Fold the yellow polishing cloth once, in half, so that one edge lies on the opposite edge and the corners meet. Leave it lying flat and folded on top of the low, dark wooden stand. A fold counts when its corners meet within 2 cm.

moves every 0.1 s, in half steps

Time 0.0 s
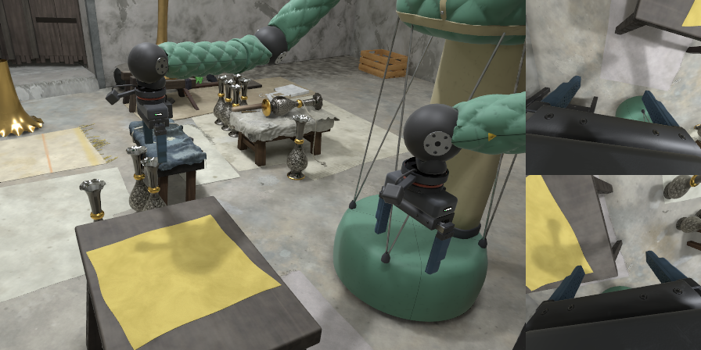C528 R438612483500600500453500588110e509563588 L566611394500600500452500588110e684515375

R501496502500500500474 L500496503500500500474
R519508494500486500500 L472508511500510500500
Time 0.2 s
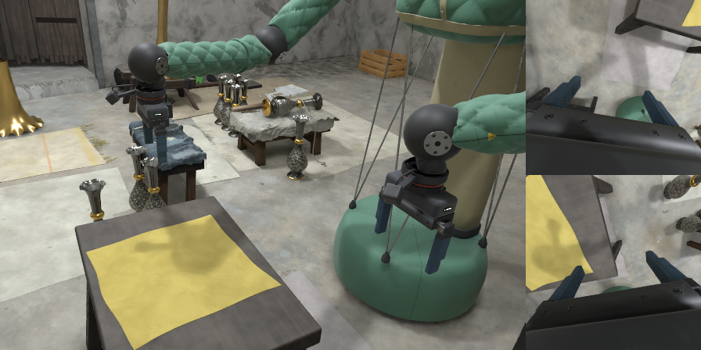C528 R438612483500600500452500588105e509563588 L565612394500600500453500588110e684515375

R545526482500466500460 L429526524500526500460
R567540474500452500465 L397538536500536500460
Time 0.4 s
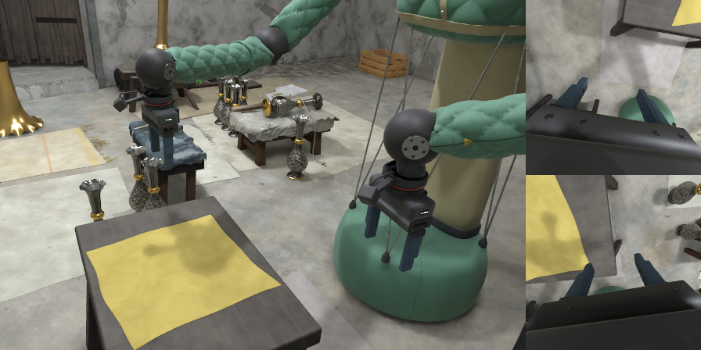C528 R444616481500600501439499579061e510564589 L556615397500600501464499593076e678520376

R575538470500448500473 L384538539498540501460
R573536471499448498500 L385536538498538501476
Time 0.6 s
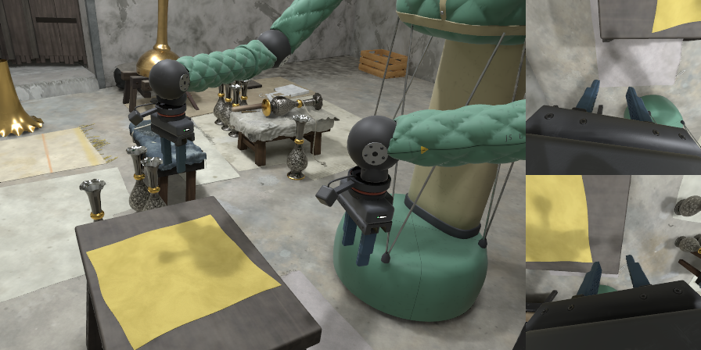C528 R452620477500600501425499566045e512566589 L544620401500600500478500597044e666527378

R575536470499448498500 L386536540498538501500
R573542471500446500500 L389542540498540501500e375548536
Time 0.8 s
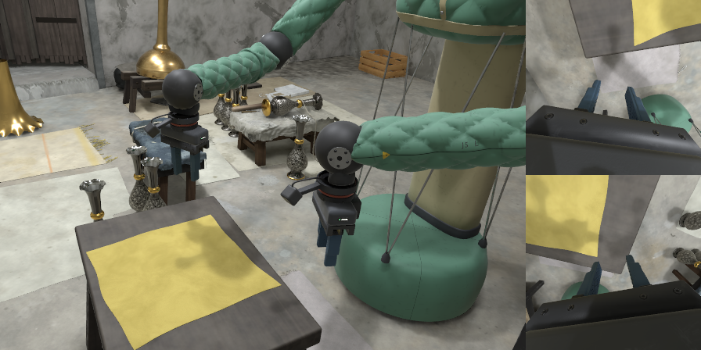C528 R460625474500600500413500550045e513567589 L531625405500600500492500600045e654533382

R569548473500444500500 L394548536498542501500
R555554479499452498500 L413556527500536500500
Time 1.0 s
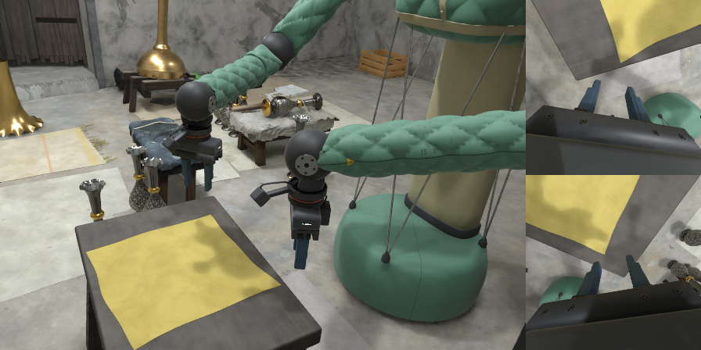C528 R467631471500600501405500531045e514568588 L520630408500600500507500600045e642537385

R545562482499464498500 L431564525500528500500
R528548489498478501500 L458548515498516501500
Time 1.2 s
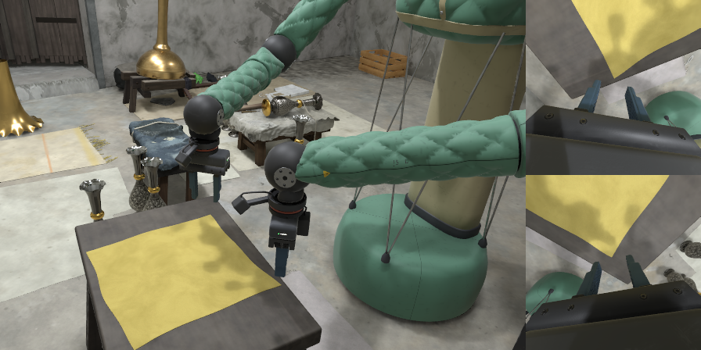C528 R471638469500600501402500520045e516569587 L514637410501600501516499599045e633541389

R513520497498490501500 L484520509
L500500503498502501500
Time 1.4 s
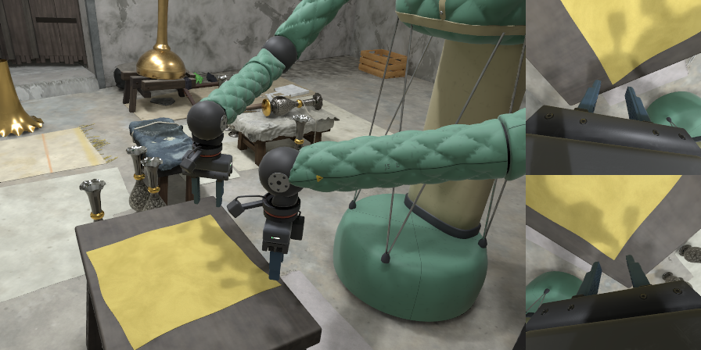C528 R472639469500600500402500517045e517569587 L512639411500600500517500599045e631542391

L503496500
R501498502
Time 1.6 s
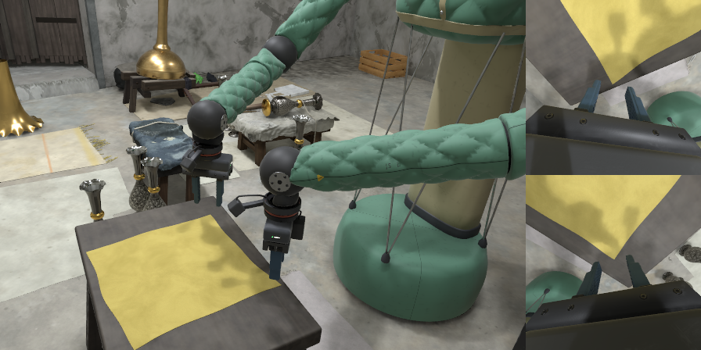C528 R472639469500600500402500518045e517569587 L513639411500600500518500598045e631542391

hold
hold
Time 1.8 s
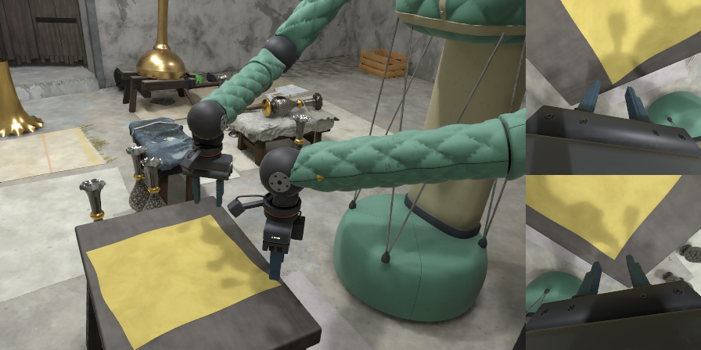C528 R472639469500600500402500518045e517570587 L513639410500600500518500598045e631542391

R500496503 L501496502
R500494503 L503494503
hold
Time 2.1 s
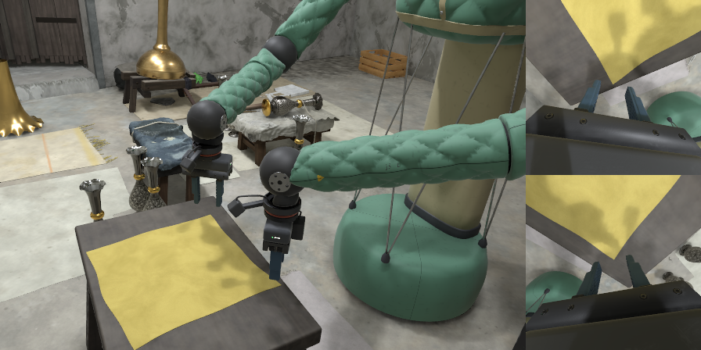C528 R472639469500600500402500518045e517569587 L513639411500600500518500598045e631542391

R501496502 L501494502
hold
hold
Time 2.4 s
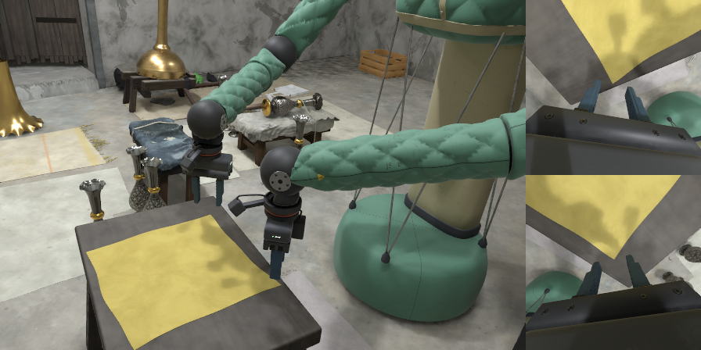C528 R472639469500600500402500518045e517569587 L513638411500600500518500598045e631542391

R501502502 L501504502
R501526502 L500526503
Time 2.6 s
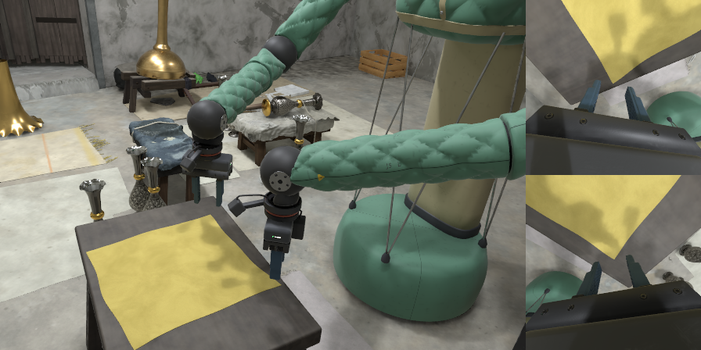C528 R472639469500600500402500518045e517570587 L513639410500600500518500598045e631542391

R501548502 L498548504
R501550502 L498548504
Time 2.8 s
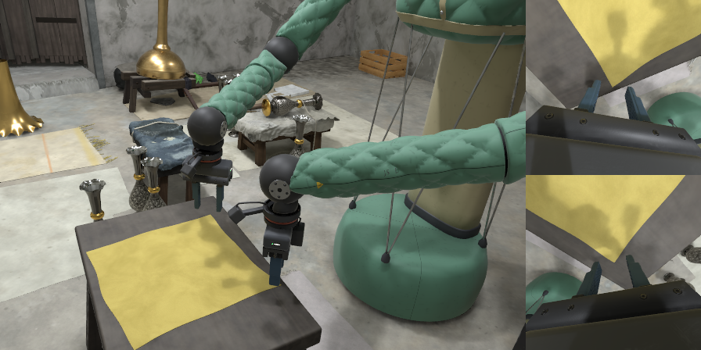C528 R472644469500600500402500518045e518570586 L513644411500600500518500598045e630545393

R501536502 L500536503
R501522502 L501522502
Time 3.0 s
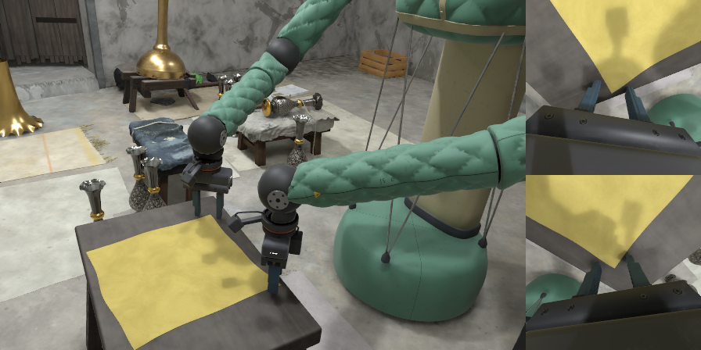C528 R472649469500600500402500518045e519571585 L512649411500600500518500598045e629546395

R501516502 L501516502
R501514502 L501512502
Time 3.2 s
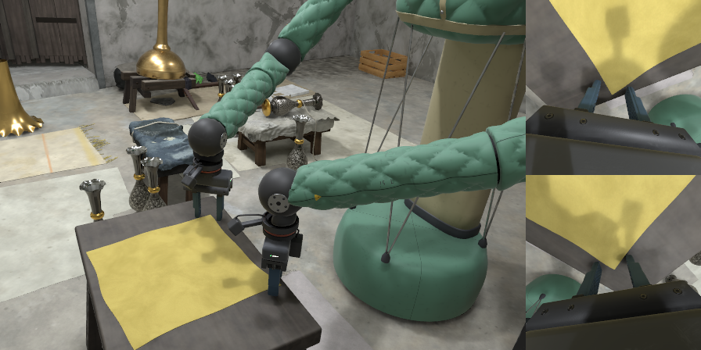C528 R472649469500600500402500518045e519571584 L513649411500600500518500598044e629547395

R500510500500500500489 L501510502500500500489
R500508500 L500508503
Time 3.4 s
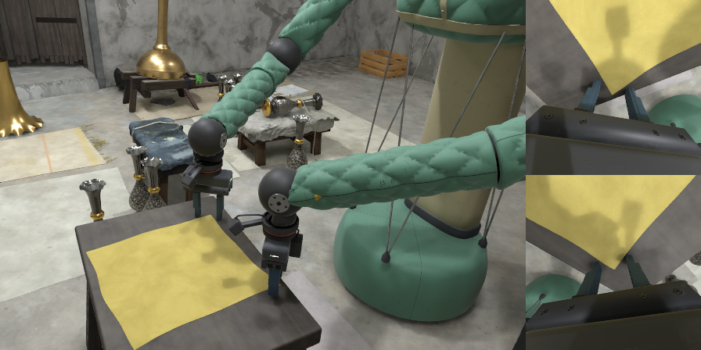C528 R472649469500600500402500518045e519571584 L513649411500600500518500598044e628547395

R499506498500500500478 L497506503500500500478
R500504497 L497504505
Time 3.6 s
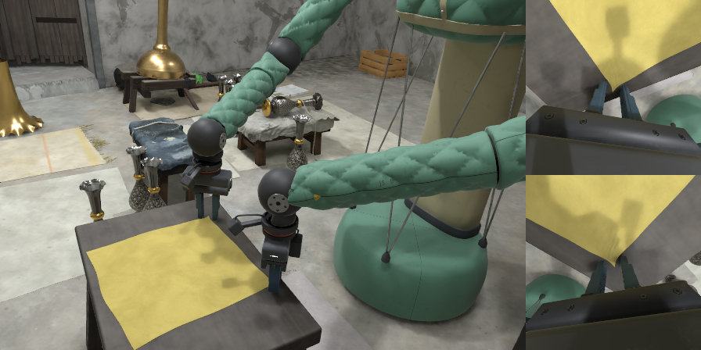C528 R471649469500600500402500518024e519571584 L512649411500600500517500598023e628547395

R503504497499500498490 L495504504500500500490
R502502496497500500490 L494502505500500500490
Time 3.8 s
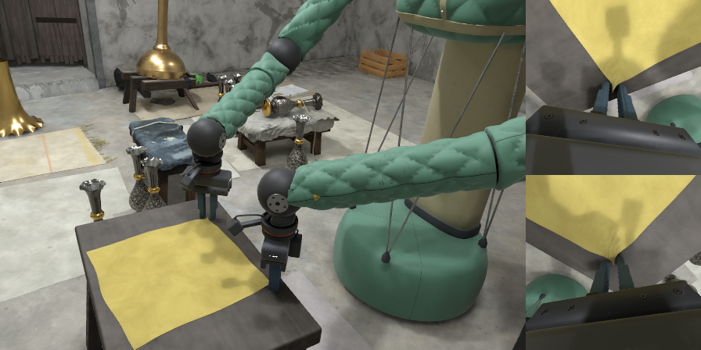C528 R471649469500600500402500518014e519571583 L512649411500600500517500598014e628547395

R502502496498500501493 L494500505500500500493
R502500493500500500493 L494500505500500503494
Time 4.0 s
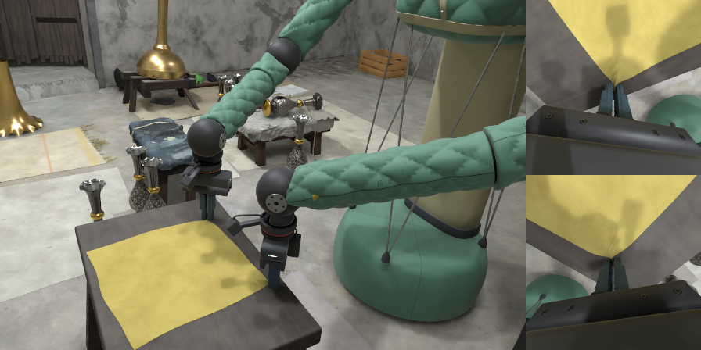C528 R472649469500600500402500518004e519571583 L512649411501600500517500598004e628547395

R500500494499500498495 L494498505500500503495
R500500494 L495500504
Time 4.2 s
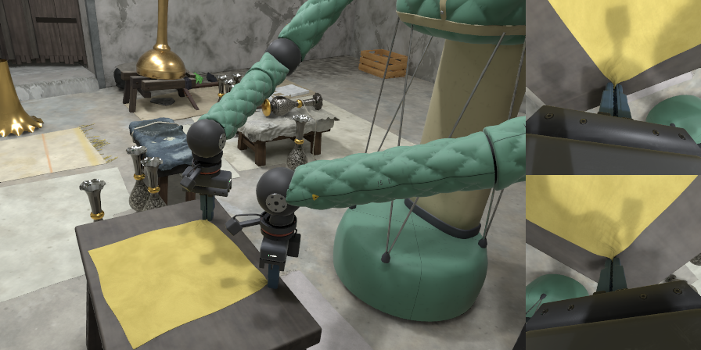C528 R472649468500600501402500518002e519571583 L511649411500600500517500598004e628547395

L495500504500500500500
R500500497 L497500503
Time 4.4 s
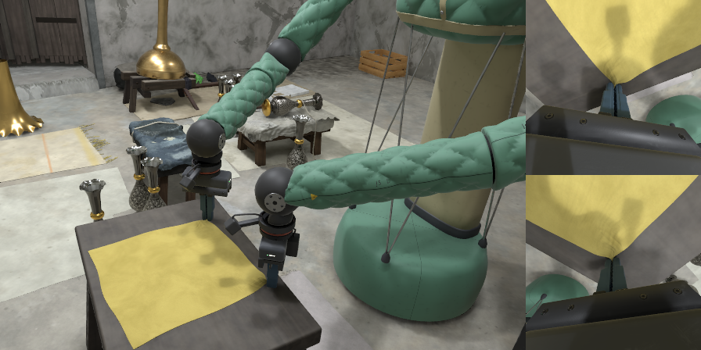C528 R471649468501600500402500518002e519571583 L511649411500600500517500598002e627547396

R500500497
hold
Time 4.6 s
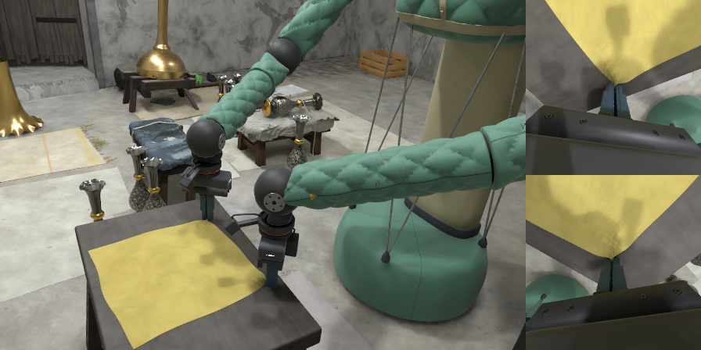C528 R471649468500600500402500518002e519571582 L511649411500600500517500598002e627547396

hold
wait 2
R499474498 L500472500
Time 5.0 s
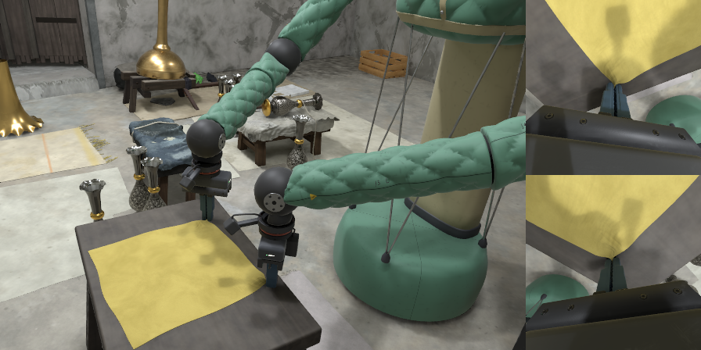C528 R472649468500600500402500518002e519571582 L511649411500600500517500598002e627547396

R499446498498498501500 L499446498500502500500
R497422500 L499422498
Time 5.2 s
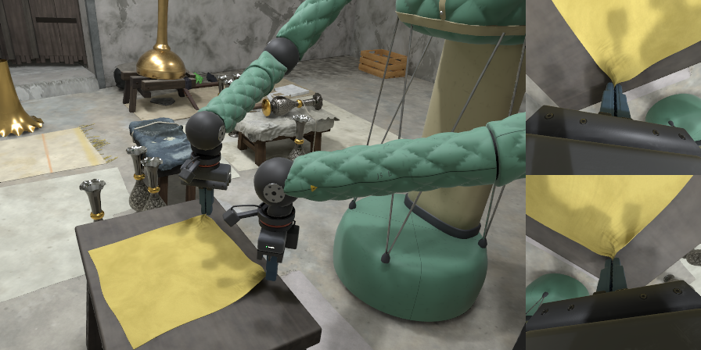C528 R471643467500600500401500517002e518570584 L510643411500600500518500598002e628545394

R500416503 L500416500
R498406501 L499404498
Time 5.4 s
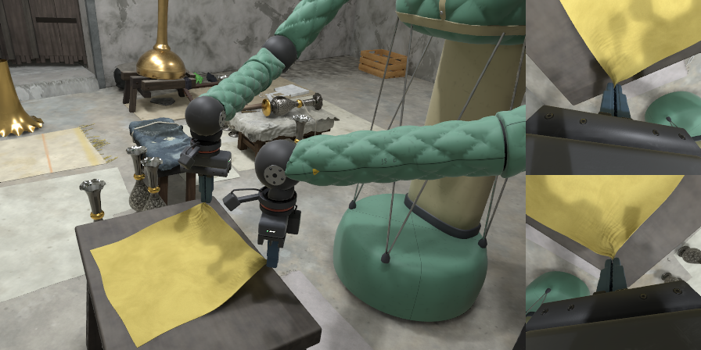C528 R471634467500600500401500517002e516569586 L510633411500600500518500598002e630542391

R497400500 L500398500e500464476
R497394500 L500394500500500500500e499462474
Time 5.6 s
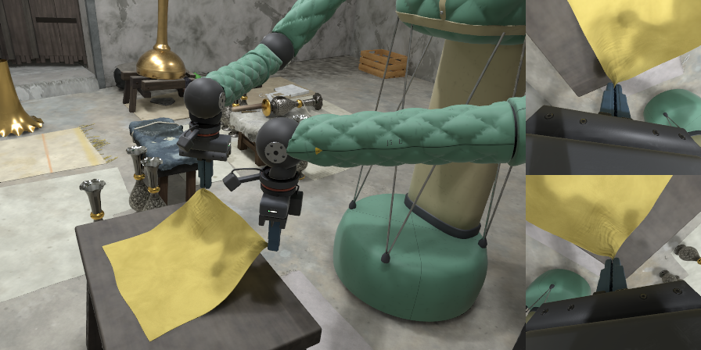C528 R471623467500600500401500517002e514567587 L510623410500600500518500598002e631538388

R498390501 L497390500e496462477
R498394501 L500394500
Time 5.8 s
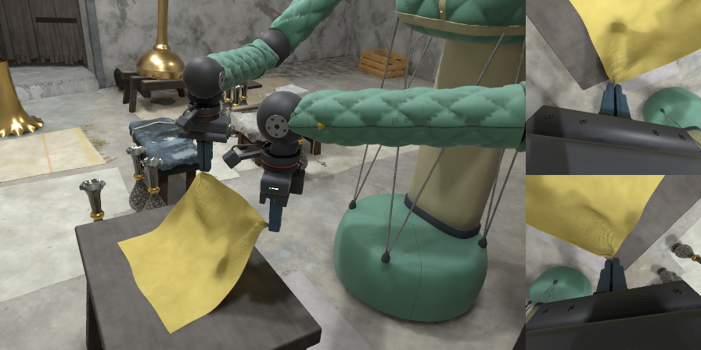C528 R470611467500600500401500517002e511565587 L510611410499600500518500598002e632534385

R497388500 L499388498
R500392500 L500392500
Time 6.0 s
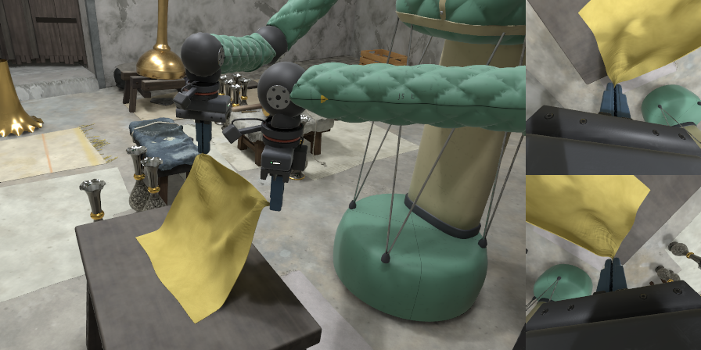C528 R470600467500600500401500517002e508562587 L510600410499600500518500598002e633530383

R501392502 L498392501
R500396503 L500396503
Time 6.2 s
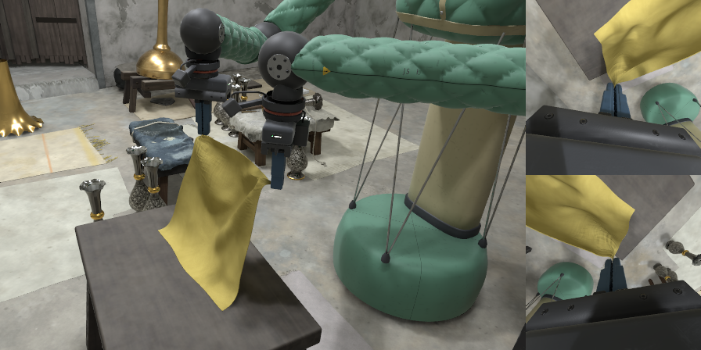C528 R470588467500600500401500517002e506560586 L510589410499600500518500598002e633526381

R500406503e460456490 L501402502
R500416500e443436499 L501416502e487470488
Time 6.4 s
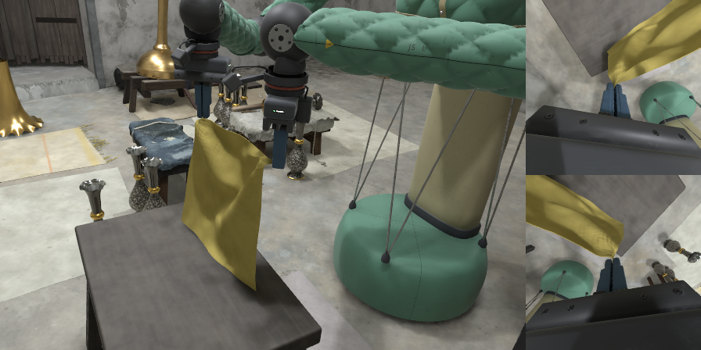C528 R470579467499600500401500517002e502556586 L510579410499600500518500598002e633523379

R498430501e441430506 L498430501
R501458502e463452500 L500458503
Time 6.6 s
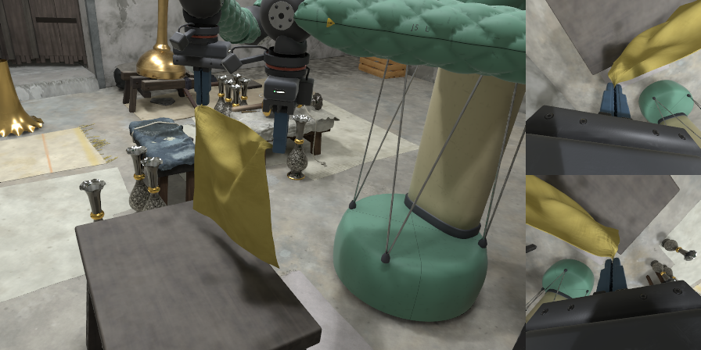C528 R470572467499600500401499517002e496548587 L509572410500600500518500598002e632519377

R500484503
hold
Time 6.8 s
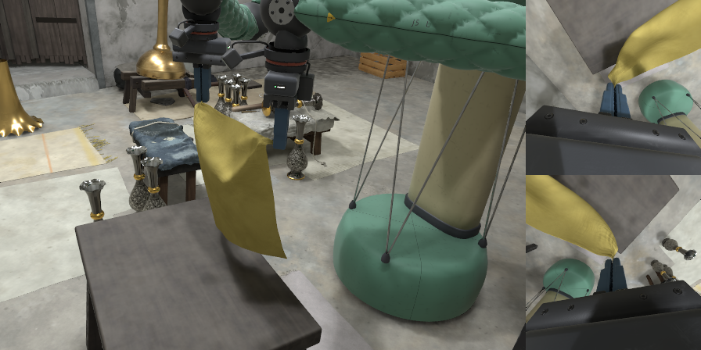C528 R470572467500600500401500517002e494546588 L510572410500600500518500598002e632519377

hold
L501496502
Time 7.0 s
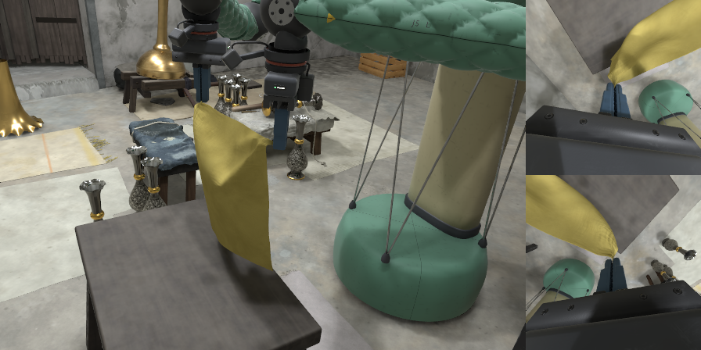C528 R470572467500600500401500517002e494546588 L510572410500600500518500598002e632519377

hold
R501498504 L501496504
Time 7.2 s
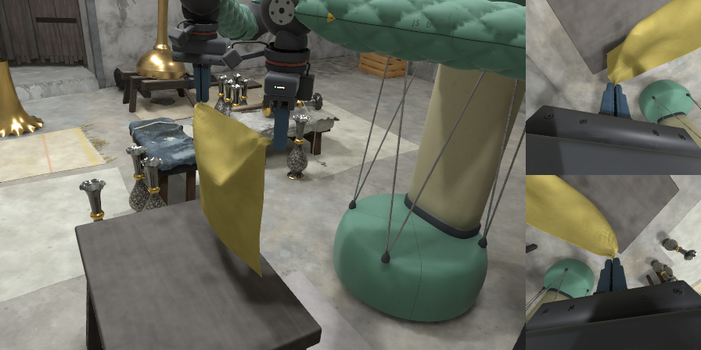C528 R470572467500600500401500517002e494546588 L510572410500600500518500598002e632518377

hold
L500496503
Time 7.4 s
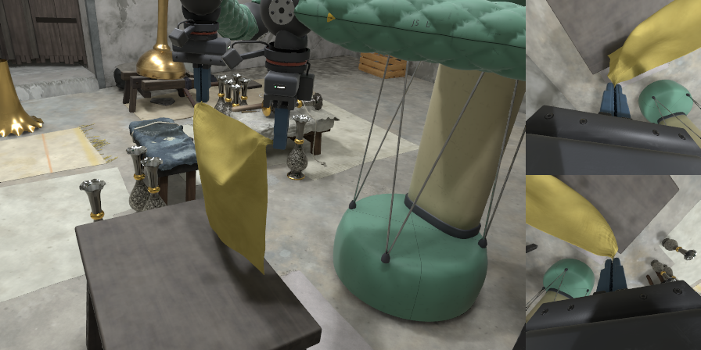C528 R470572467500600500401500517002e494546588 L510572410500600500518500598002e632519377

R503496503
hold
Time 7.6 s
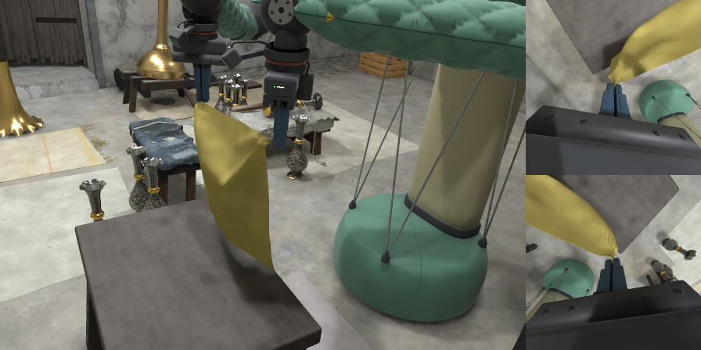C528 R470572467500600500401500517002e494546588 L510572410500600500518500598002e632519377

hold
hold
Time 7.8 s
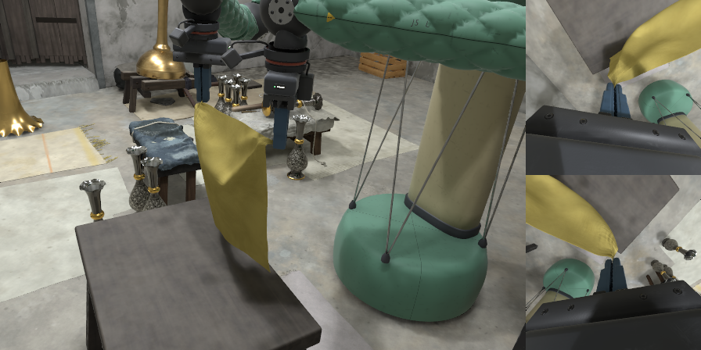C528 R470572467500600500401500517002e494546588 L510572410500600500518500598002e632519377

hold
hold
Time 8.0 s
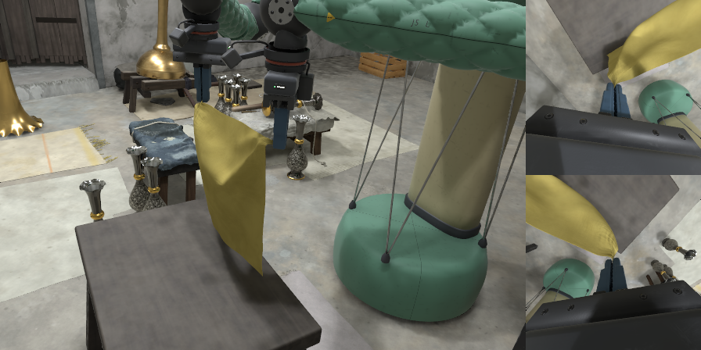C528 R470572467500600500401500517002e494546588 L510572410500600500518500598002e632519377

hold
hold
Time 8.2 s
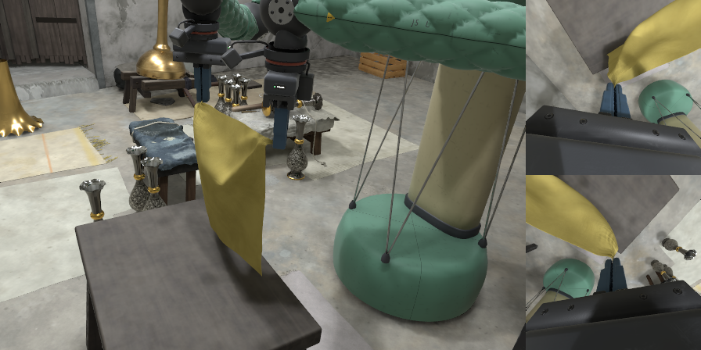C528 R470572467500600500401500517002e494546588 L510572410500600500518500598002e632519377

hold
hold
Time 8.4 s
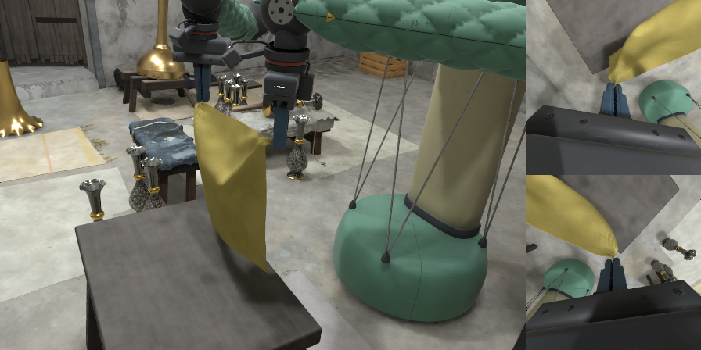C528 R470572467500600500401500517002e494546588 L510572410500600500518500598002e632519377

hold
hold
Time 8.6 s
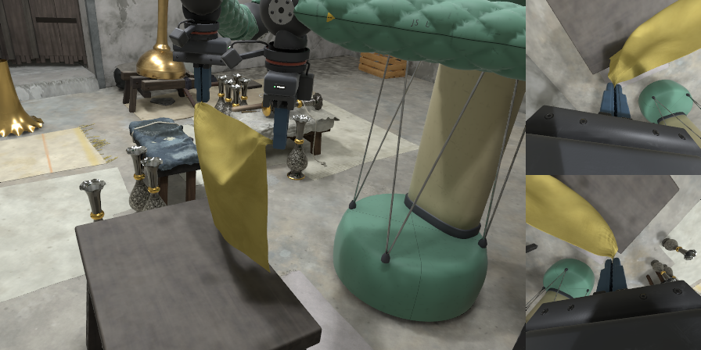C528 R470572467500600500401500517002e494546588 L510572410500600500518500598002e632519377

hold
hold
